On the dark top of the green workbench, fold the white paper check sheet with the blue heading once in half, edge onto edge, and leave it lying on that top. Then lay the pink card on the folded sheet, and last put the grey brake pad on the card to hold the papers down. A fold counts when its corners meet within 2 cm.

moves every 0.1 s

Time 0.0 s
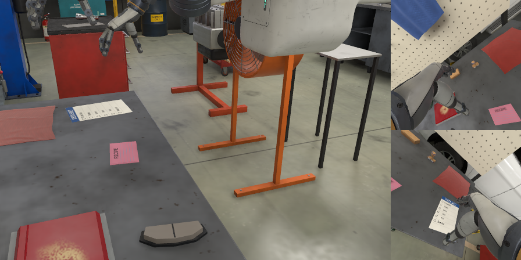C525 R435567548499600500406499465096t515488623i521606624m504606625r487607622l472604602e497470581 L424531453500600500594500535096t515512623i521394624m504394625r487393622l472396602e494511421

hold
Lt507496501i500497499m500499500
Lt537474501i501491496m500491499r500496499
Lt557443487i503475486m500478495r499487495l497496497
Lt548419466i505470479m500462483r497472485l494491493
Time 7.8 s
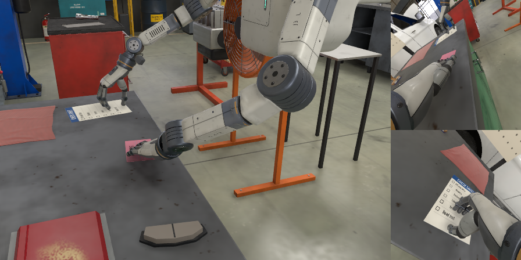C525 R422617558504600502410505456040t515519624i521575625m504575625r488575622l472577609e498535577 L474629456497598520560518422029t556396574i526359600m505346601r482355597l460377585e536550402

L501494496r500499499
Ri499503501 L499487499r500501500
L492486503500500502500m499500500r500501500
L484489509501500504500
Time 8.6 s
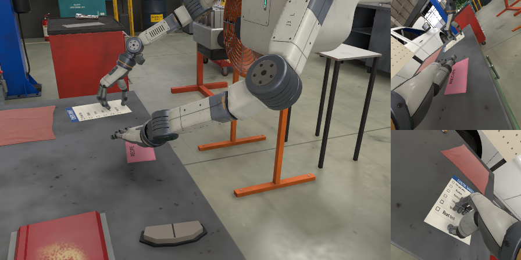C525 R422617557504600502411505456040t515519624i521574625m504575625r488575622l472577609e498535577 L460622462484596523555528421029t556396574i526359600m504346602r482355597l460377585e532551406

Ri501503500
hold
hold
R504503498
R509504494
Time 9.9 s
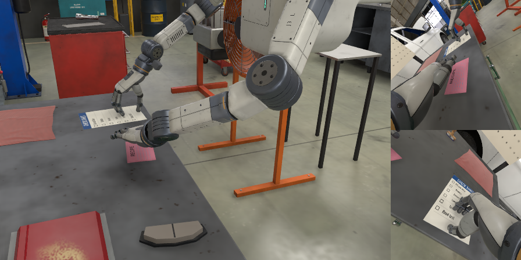C525 R439617541504600502408504460041t515519624i521575626m504575625r488575622l472577609e508534582 L461622462484596523555528421029t556396574i526359600m504346602r482355597l460377585e532551406

R527504476500502499500i501499500
R528504476501502499500 L498501503
R527503477501502498500 L491501518e486499511
R525503478500502498500 L483502534e477500523
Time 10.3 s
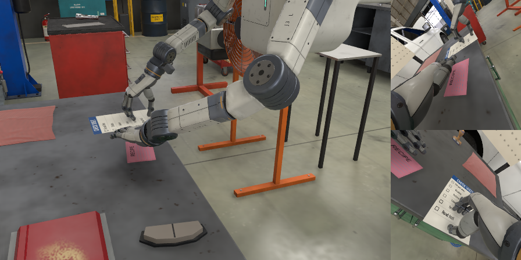C525 R450617531504600502407504463040t515519624i522574626m504575625r488575622l472577609e517540580 L459622466484596523555528421029t556396574i526359600m504346602r482355597l460377585e529551408

R523503479500502499500 L481504536
R522503481 L485506531
R518503485501501499500 L490508521
R514502488i499500500 L493510514
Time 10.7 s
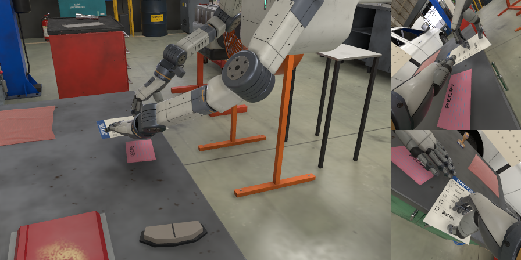C525 R458618523503600502406504465040t515519624i522574626m504575625r488575622l472577609e524545576 L452625479484596523555528421029t556396574i526359600m504346602r482355597l460377585e522552421

R508496494 L496514506
R504491498500500499500 L499516501
R504489501499500503500 L500517500
R506492502497500507500 L500516500
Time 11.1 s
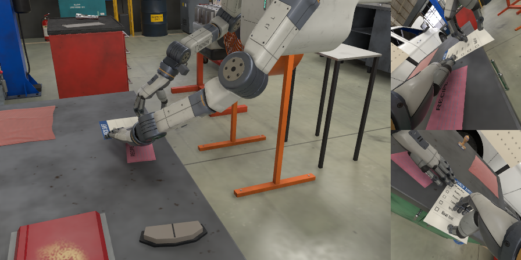C525 R461615521502600501406503465040t515519624i521574625m504575625r488575622l472577609e527544577 L451632480484596523555528421029t556396574i526359600m504346602r482355597l460377585e521554430

R508495504495500512500 L500510500
R509496505494500515500
R510498505494501516500 Li501500499r500500501
R510499504494501517500 Lm500503503
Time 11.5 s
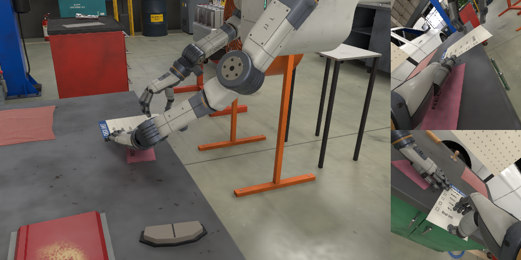C525 R464612523482598493408480466040t515519624i521574625m504575625r488575622l472577609e543543575 L451633481483596524555529422031t556396574i526356597m504345600r482355597l460377585e520554433

R508500504494500517500 Li501500499
R506501503495500516500 Li501500499m500503504
R504506502495500516500 Li501500498m500504504
R504513501494500517500 Li501500498r500501501
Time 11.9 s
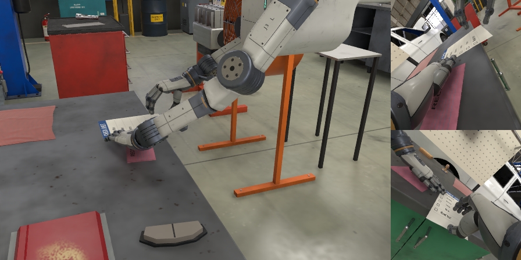C525 R466613524458590485416455469040t515519624i521574625m504575625r488575622l472577609e560547559 L451633481483596524555530422031t556396574i526356597m504345600r482355597l460377585e520554433

R503519501494500517500 Li501500498m500504504
R502522500494500517500 Li502500497m500504505
R501514499496500511500 Li502499496
Li501499496m500505506
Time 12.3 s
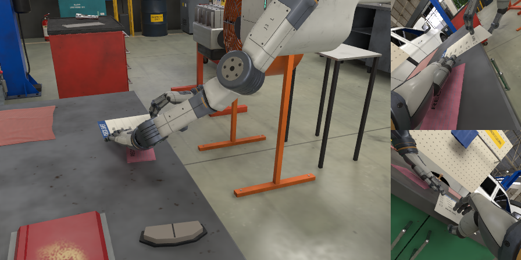C525 R467620524439577478428436474040t515519624i521574625m504575625r488575622l472577609e561554543 L451633481483596524555530422031t556396574i528356595m504345600r482354597l460377585e520554433

Li499500500
L501503499i499501503m500506507
Lr500502501
R499500501500499500500 Lm500507507
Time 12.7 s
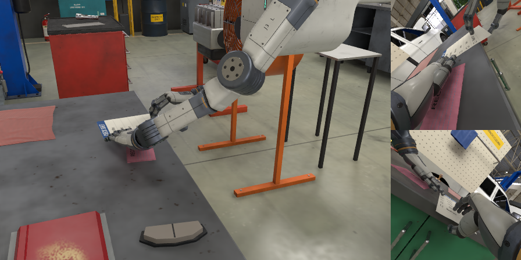C525 R467620524439576478428436474040t515519624i521574625m504575625r488575622l472577609e561554543 L451633481483596524555530422031t556396574i527356596m504345600r482355597l460377585e520554433

R495500505500497500500 Lm501507507r500501501
R491500508500496500500i500499500r500498500l500499500 Lm501507508
R493499506500497500500t500504500i500497500m500499500
Ri500496500m500496500r500495500l500495500
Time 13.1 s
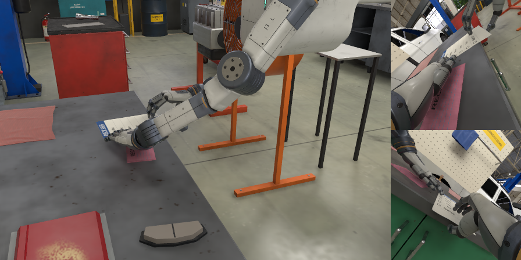C525 R464620526440576475430435471039t515520624i521573625m504575625r488574622l472576609e558555548 L451633481483595524555530422031t556396574i527356596m504345601r482355597l460377585e520554433

R500497500t500504500m500495500 Lr500501501
R500495500t500504500i500495500m500495500r500495500l500495500
R499494500i500495500m500495500r500495500l500495500 Lm501508508
R499494500t500509500i500494500m500495500r500495500l500495500
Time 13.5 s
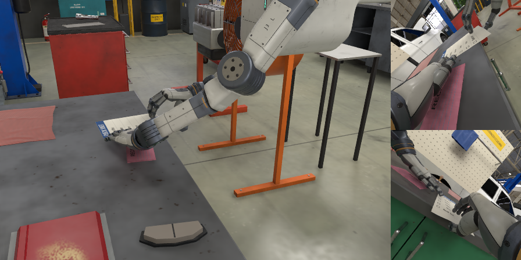C525 R464618526440576475430436470027t515525624i521567626m504568625r488568622l472570609e559554548 L451633481483595524555530422031t556396574i527357596m504346601r482356598l460377585e520554433

R500495500t500503500i500494500m500495500r500495500l500495500 Lm501508508
R500496500t500508500i500494500m500490500r500495500l500495500 Lr500500501
R499497500t500503500i500494500m500495500r500495500l500495500 Lm501508509
R499498500t500503500i500494500m500495500r500495500l500495500
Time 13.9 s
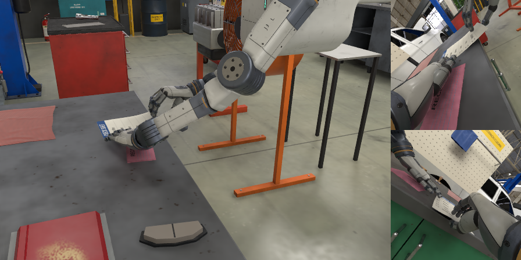C525 R464616526440576475430436470012t516533624i521559626m504559625r488561622l472563609e559553549 L451633481483595524555530422031t556396574i527357597m504346601r482355598l460377585e520554433

R499498500t499504500i500494500m500495500r500495500l500495500
Ri500494500r500495500l500495500 Lm501509509r500501500
R499498500500500499500t500504500i500493499m500495500r500494500l501495500
R498497499501500498500t500505500i500493499m500495500r500494500l501495500 Lr500500499
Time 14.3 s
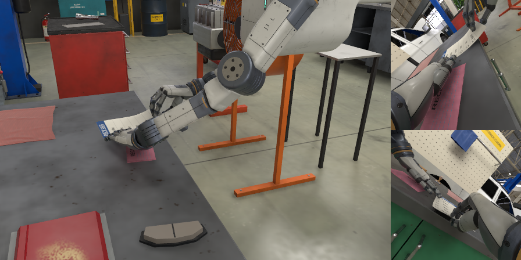C525 R464615526441577475429436470002t515537624i521552626m504554625r488555622l472557609e560552550 L451633481482595524555530422030t556396574i527357597m504346602r483356598l460377585e520554433

R497495499502500496500i500495499m500495500r500494500l500495500
R495492498502500493500t500505500m500494500r500494500l500495500
R494489498503500491500t500507500l500495500
R492486497504500490500t500508499 Lm501509509
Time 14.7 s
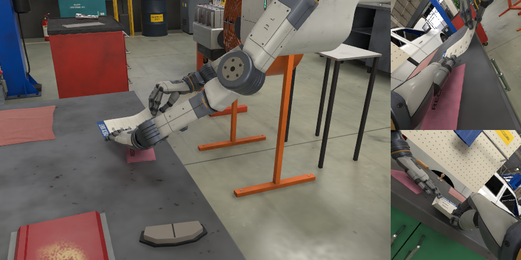C525 R462612526448583478423444468000t514538626i521550626m504549627r488547622l472550609e559549557 L451633481483595524555530422030t556396574i527357597m504346601r483356597l460377585e520554433

R491484496505500489500t501508497i500495498m500497498
R490484496505500488500t501509497i500494498m500496498
R488485496505500487500
R486485494505500487500
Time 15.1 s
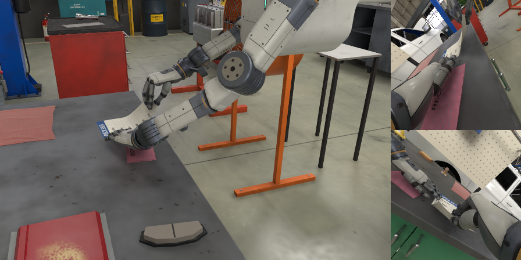C525 R458606524464592485415461465000t514539625i522549625m504549626r488547622l472549609e547542574 L451633481483595524555530422030t556396574i527357597m504346601r483356597l460377585e520554433

R484485493505500487500 Lm501509510
R483487493506500486500
R482489493506500485500
R481490493507500484500 Lm501509509
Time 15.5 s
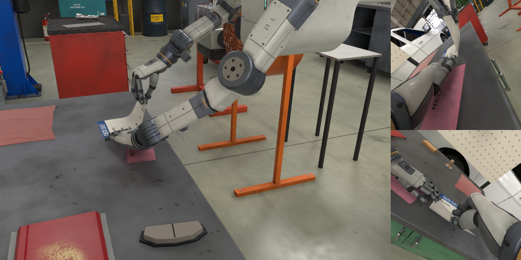C525 R452600521484599493409483462000t514539625i522549625m504548626r488547622l472549609e523535584 L451633481482595524555530422030t556396574i527357597m504346602r483356597l460377585e520554433

R480493493507500483500
R478496493507500483500
R478498492506500484500 Lm501509509
R477499490505500486500
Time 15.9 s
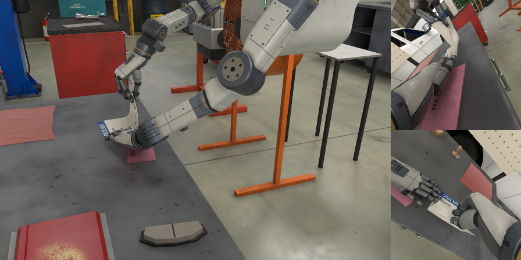C525 R444598518510599504408510462000t514539625i522549625m503549626r488547622l472549609e503535579 L451633481482595525555530422030t556396574i527357597m504346602r483356597l460377585e520554433

R476501489505500487500
R477502490504499489500
R486501493502499493500
R495501497501500498500
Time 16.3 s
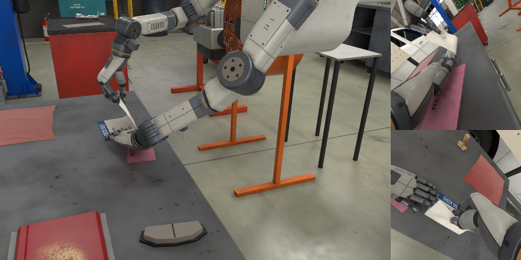C525 R436598514526596510412528462000t515539625i522549625m503548626r488547622l472549609e492540568 L451633481482595525555530422030t556396574i527357597m505346602r483356597l460377585e520554433

hold
hold
hold
Lm500510509
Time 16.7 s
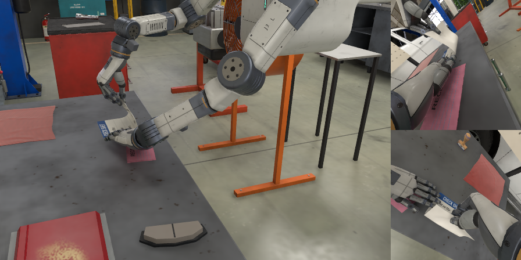C525 R436599514526596511411528463000t515539625i522549625m503548626r488547622l472549609e492541567 L451633481482595525555530422030t556396574i527357597m505346602r483356597l460377585e520554433

hold
R495502499501500498500
R486507495502500495500 Lm501511510
R481511492502500494500 Lm501511511
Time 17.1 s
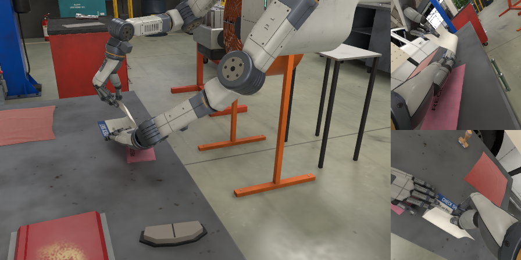C525 R432600513530595513413533463000t515539625i522549625m504548626r488547622l472549609e489542564 L451633481482595525555530422030t556396574i527357597m504347602r483356597l460377585e520554433

R483512492502500494500
R486512494502500496500
R489513496501500498500
R492513497501500499500 Lm501510510
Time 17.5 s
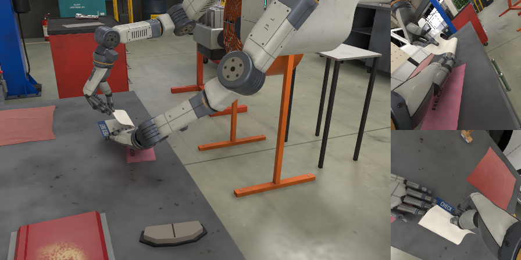C525 R427606511536592514415539464000t515539625i522549625m504548626r488547622l472549609e484543555 L451633481482595525555530422030t556396574i527357597m504347602r483356597l460377585e520554433

R494513497
R496510498
Lm500510510
Lm500509510
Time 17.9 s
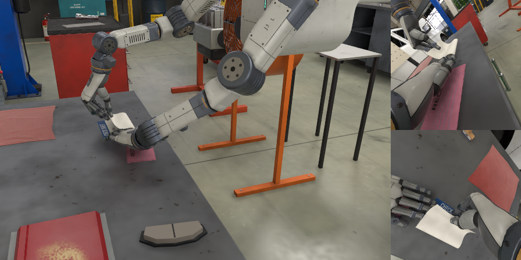C525 R426609510536592515415539464000t515539625i522549625m503548626r488547622l472549609e483544551 L451633481482595525555530422030t556396574i527357597m504347602r483356597l460377585e520554433

R499500500
hold
hold
hold
L504499497497498498500e503500483
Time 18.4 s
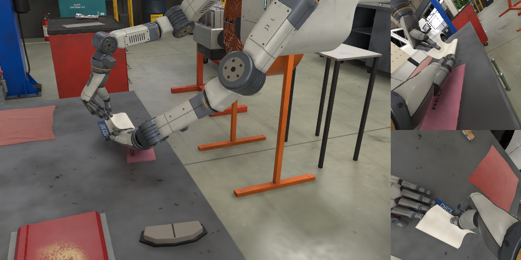C525 R426609510536592515415539465000t515539625i522549625m504548626r488547622l472549609e483544551 L451633481482595525555530422030t556396574i527357597m504347602r483356597l460377585e520554433

L509494493497496498500
L517494481498496498500m500510509
L523495473m500505504
L520494482m500502501
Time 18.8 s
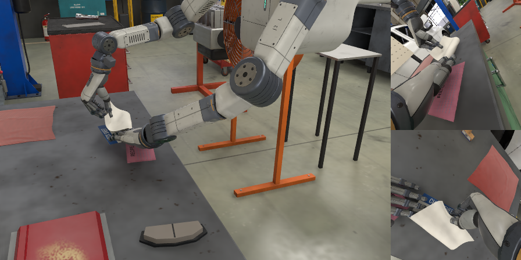C525 R426609510536592515415539465000t515539625i522549625m503549626r488547622l472549609e483545551 L457630474482596522559528424026t556396574i527357597m505354610r483356597l460377585e527555417

L513491497500499499500m500498498
L509488505m500494494
L510488505501499500500m500493493e492485482
L511488507502499500500e499491487
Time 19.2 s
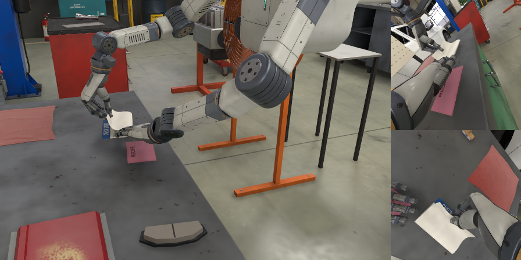C525 R426609510536592515415539465000t515539625i522549625m503548626r488547622l472549609e483544551 L462625474481596522560529425029t556396574i527357597m505349605r483356597l460377585e527550409

L510489508501499500500m500497497e515507497
L506493516501498500500e520517510
L502496526e513517521
L496498536501498501500e504516530
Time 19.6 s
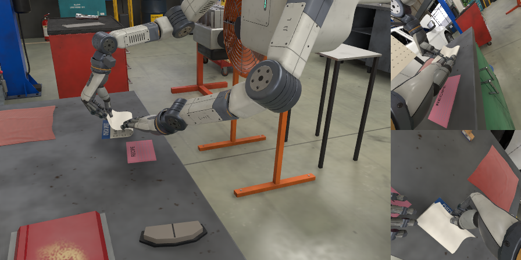C525 R426609510536592515415539465000t515539625i522549625m503548626r488547622l472549609e483544551 L465622482481595523561530427030t556396574i527357597m505346602r483356597l460377585e533555412

L491500540e495512534
L489505539
L489511534
R500502500t501505498i499498499m500500499r500503500l500503500 L493516521
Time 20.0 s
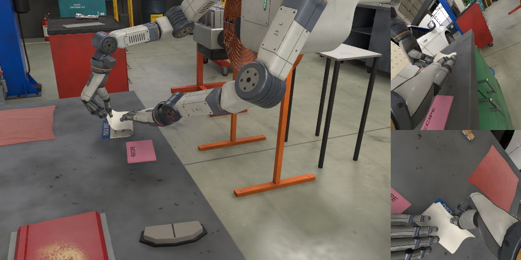C525 R426609510536592515415539465000t515539625i522549625m503548626r488547622l472549609e483545551 L460624498480595523562531428030t556396574i527357597m505346602r483356597l460377585e528558427

R500503500t501500499i499504500m500505499r500508500l499506500 L498518510
R500504500t501501499i499504500r500507500l500507500 L500519503500500500500
R500504500t501494499i500513500m501512499r500511500l501508500 L501517501e468479506
R500505500i500511499m501509500l501507500 L499515497e471479509
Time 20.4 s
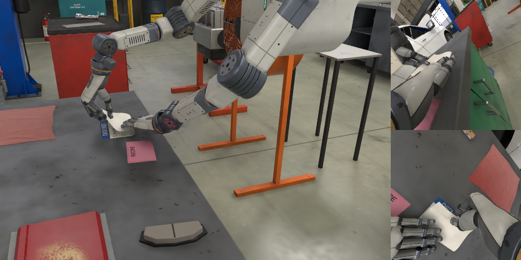C525 R426610510536592515415539465002t515537625i521553626m504555625r488555622l472556609e483545551 L460632501480595524562531428030t556396574i527357597m505346602r483355597l460377585e518553432

R500504500i500512498m500506500r500506500l500507500 L498511496e483488510
Rt500498500i500504500 L501506499e494496506
hold
Lm499503503r500501502
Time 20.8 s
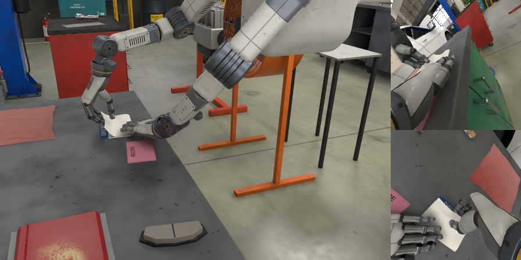C525 R426611510536592515415539465014t515532624i521562625m504561625r488561622l472563609e483545551 L459634500479595524562532428032t556396574i527356596m505344599r483354596l460377585e514549435

Rt500501500 Lm499504504
R499501500499500503500t500498500i500502500m500503500r500503500l500503500 Li499501501m499504505
R497502499496500509500 Lm499504505r500502503
R496502499494500513500t500495500i500505500m500505500r500505500l500505500 Lm499505505
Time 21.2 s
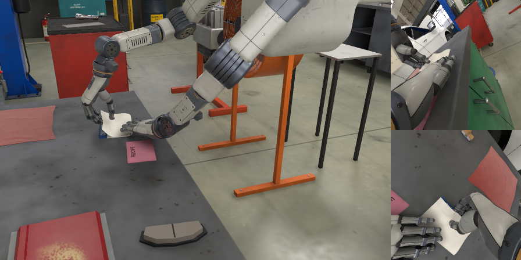C525 R425612510530595513413533464017t515531624i521563625m504563625r488564622l472566609e485546553 L459634500479595525562533428031t556396574i527356596m505345600r482354596l460377585e514549435

R497502499494500514500 Li500501502m499505506
R497502498494500514500t500493500i500506500m500506500r500506500l500506500 Li500501502
R496501499495500513500l500505500 L502503499m499505506
R497501499495500511500t500494500i500506500m500506500r500506500l500506500 Lr500502502
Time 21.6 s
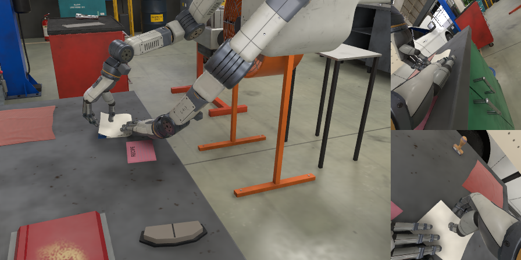C525 R423613509510599504408510461030t515524624i521569625m504569625r488570622l472572609e492548558 L459634501478594525562533428031t556396574i527357597m505345601r482355597l460377585e514550434

R498501499496500509500 Li500500499m499506506
R500498502498501506500t500498500i500502500m500502500r500502500l500502500
R503494509499504502500 Lr501502501
R507490516500506498500t500501500i500499500m500499500r500499500l500499500
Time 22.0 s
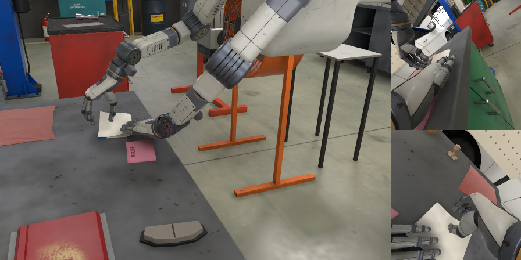C525 R422611510500600500407500464037t515521624i521573625m504573625r488573622l472575609e496548562 L459634501478594525562533428030t556396574i527357597m504346601r482355598l460377585e514550434

R512487522502506496500 Lm499506506
R518487526502504494500e506482525 Lr501501501
R528491530503502490500 Lm499506507
R534497528504500488500
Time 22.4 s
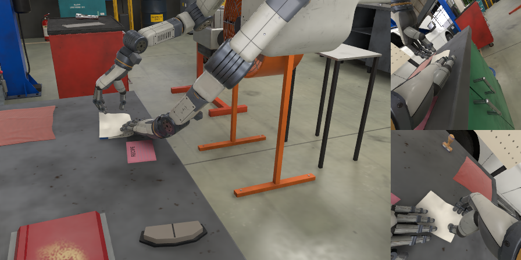C525 R431606522510599503405510470035t515522624i521572625m504572625r488573622l472574609e499541572 L459634501478594525562533428030t556396574i527357597m504346601r482356597l460377585e514549434

R535505519503500490500
R528514510502500493500 Lr500500501
R514522505
R504525502 Lm499507507
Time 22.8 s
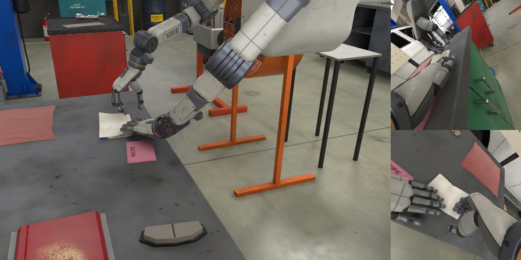C525 R443611528520598506407521470035t515522624i521572625m504572625r488573622l472574609e503538577 L459634501478594525562533428030t556396574i527357597m504346601r483355598l460377585e514550434

R500521500
R499512499 L503503499
R500505499 L504500499m499507508
L503497498
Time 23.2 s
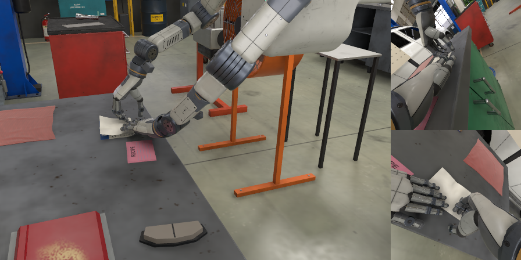C525 R442617527519598506407520470034t515522624i521570625m504571625r488573622l472574609e503541574 L459633501479595525562533428030t556396574i527357597m504347603r483356598l460377585e515550433

L503491503500501498500r500500499e519514492
Ri501503501 L504487509501502499500m500504504e530521499
Ri501504501m501501501 L500489501500501500500m501500499r500499499e535522506
Rm501502501 L500495479498499500500m501495495e532517496
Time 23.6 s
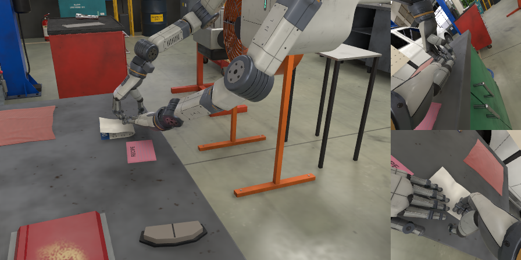C525 R442617527519598506407520470034t515522624i521570625m504571625r488573622l472574609e503541575 L460628502480595525561532427027t556396574i527357596m504353608r482355597l460377585e526558433

Ri500505501 L506498459m501494494
Rm500502501 L509501461
Ri500505502 L506508478
Ri500506502 L502514494
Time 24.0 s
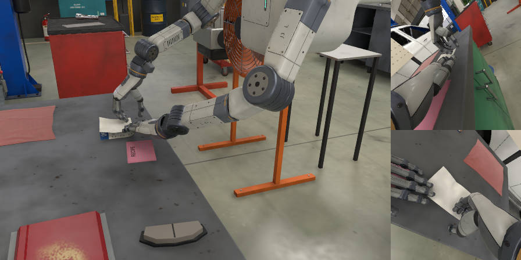C525 R442617527519598506407520470034t515522624i521570625m504572625r488573622l472574609e503541575 L464630488480595524562531428030t556396574i527357596m504347602r482355597l460377585e533559423

L499516499
L499513499
Ri500507501 L500507500
R501500501 L500499499499500500500
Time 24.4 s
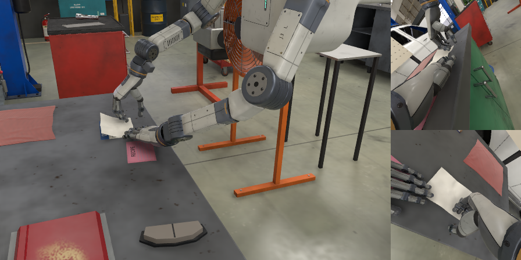C525 R443617527519598506407520470034t515522624i521570626m504572626r488573622l472574609e503541575 L463634488479595524562532428031t556396574i527357596m505344600r483354596l460377585e533560427

R501491501i501507500 L501487498i500501502m500503503
R500482502t500499500i501506500 L502477498i500500501r500501501e502495480
R500477503500500501500i500499499m500500499 L504472498500499499500e517503489
R500477506499499501500r500501500l500501500 L506472498499496498500m500499499
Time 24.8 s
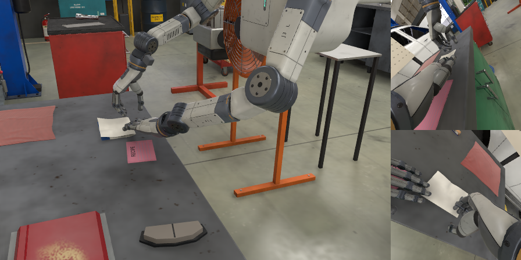C525 R443610528519598506407520470038t515521624i522577626m504573626r488573622l472574609e503537578 L465625487480595523562531428030t556396574i527357597m505347603r483355598l460377585e535559420

R499476512499498502500t500499500i500497500 L509471497498494497500
R498475518499498503500t500497500i500499500m500502500r500503500l500503500 L513470495497492496500
R498474523498497504500 L517468495496489496500
R499474525498497505500t500496500i500503500m500504500r500503500l500504500 L518469496495488496500
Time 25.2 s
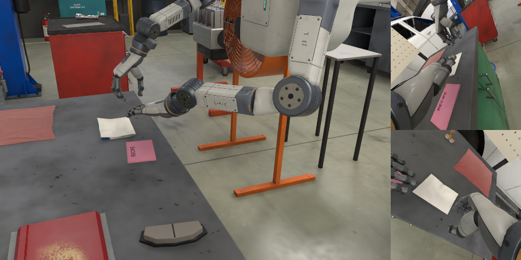C525 R442599536514599505407515467040t515519624i521574626m504574625r488575622l472577609e504523586 L470612485483597517572524435030t556396574i527357597m505346602r483356598l460377585e550564422

R498477524498497505500 L515473497496489496500
R497480521499497505500e479430503 L513477497496490496500
R498483517499497504500e476436493 L512482498497492496500
R499489511e488462494 L508490499498495498500
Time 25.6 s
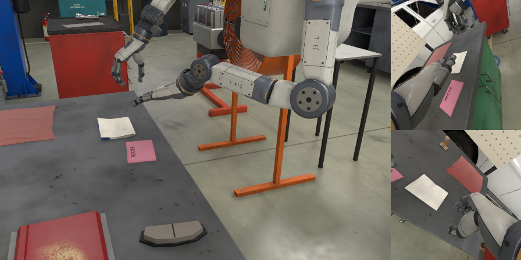C525 R441590545506600503408507462045t515517624i521577626m504577625r487577622l472580609e497496588 L477602483486599509583517446030t556396574i527357597m504346602r483356598l460377585e558565428

L503496500
hold
L499500501
hold
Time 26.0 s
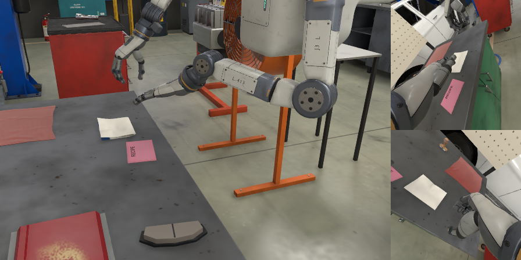C525 R441589546506600503408507462046t515517624i521577626m504577625r487577622l472580609e496493587 L477601483486599508584516448030t556396574i527357597m504346602r483355598l460377585e559566429

hold
R507501479499501500500i500501500r500501500 L501490481499505499500
R514503458499503500500t500499500m500501500r500502500l500501500 L502480462499510499500
R516503449500504500500i500501500 L503476453498512499500
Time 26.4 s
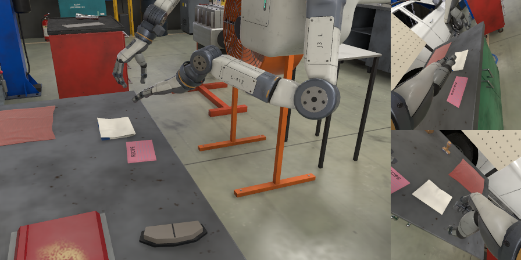C525 R445590534506600502407507465047t515516624i521578626m504578625r487578622l472580609e499502589 L478595473488599508578515440030t556396574i527357597m505346602r483356598l460377585e557563420

R516503450501504500500t500498500i500502500m500502500r500502500l500502500 L504476454498511498500
R515504451500503501500 L503476456498511498500
R515506451500503501500t500498500m500502500r500502500l501502500 L502477456498511498500
R516508451500504500500 L502478455498511498500
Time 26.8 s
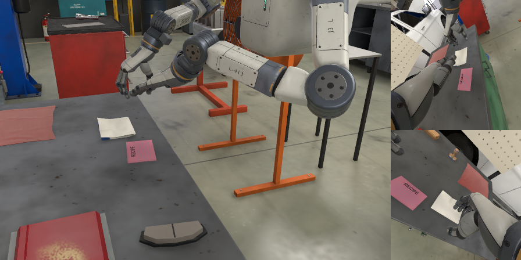C525 R451592512506600502405506470050t514514624i521579626m504580625r487580622l472582609e505533581 L480585453491599507567511427030t556396574i527357597m505346602r483356598l460377585e555553400

R515509452500504500500i500501500 L503477455499511499500
R515510452500503500500 L503477455499511499500
R516512452500503500500t501499500m500501500r500501500l500501500 L503477455498511498500
R516514452499503501500 L502476455498511498500e499478483
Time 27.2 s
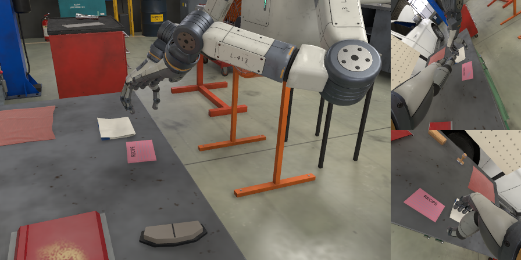C525 R458597491506600502403506475052t515513624i521580626m504581625r487581622l473583609e505552563 L481574433494600505554508416030t556396574i527357597m505346602r483356598l460377585e556541387

R514516455499503501500 L502476455498511498500
R511516465500503500500 L503477456498510498500
R509516473500502500500 L503477456498510498500
R507517479 L503477456498511498500
